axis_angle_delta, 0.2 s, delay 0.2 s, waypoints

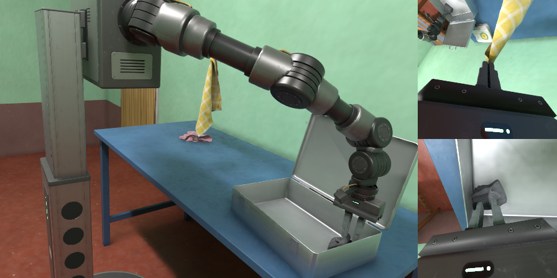R 486 -644 75, 0 2 -100, -18 98 2, 19. L 474 99 506, 46 -61 -65, 64 73 -24, 2. Base. Camera -268 -1038 541, 54 79 -29, 84 -54 8

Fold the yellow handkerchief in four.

right position: -0.2 0.2 1.9; rotation: 0.85 -0.10 -0.52 0.5; gripper: 2.2
left position: 0.0 0.1 0.0; gripper: 0.5
base: 0.0 0.0 0.0
